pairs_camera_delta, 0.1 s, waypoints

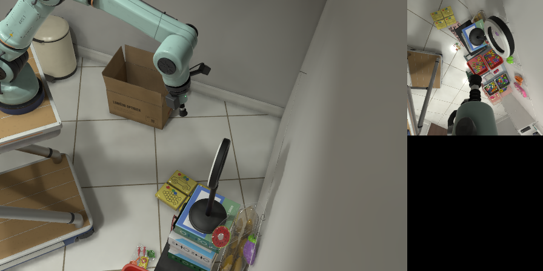R -57 -62 1138, 9 66 74, 80 40 -45, 40. Camera 2125, 9 -59 -80

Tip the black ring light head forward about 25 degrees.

position x=+58 y=+39 z=+2 rotation rx=-0.7 ry=-0.8 rz=-3.9
